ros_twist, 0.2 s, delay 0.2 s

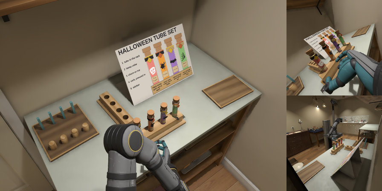R 318 -279 99, 91 34 -24, 34 -94 -7, 35, tips 13 7 93, 13 72 94, 5 36 63. Base. Camera -72 29 960, 55 -39 -74, -58 -82 0

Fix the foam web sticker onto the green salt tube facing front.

twist: {linear: {x: 0.000, y: -0.002, z: -0.001}, angular: {x: 0.00, y: 0.00, z: 0.00}}
gripper: {position: 0.035}
thumb: {thumb_x: 0.000, thumb_y: 0.000, thumb_z: 0.000}
index: {index_x: 0.000, index_y: 0.000, index_z: 0.000}
middle: {middle_x: 0.000, middle_y: 0.000, middle_z: 0.000}
cmd_vel: {linear: {x: -0.001, y: -0.271}, angular: {z: -0.01}}
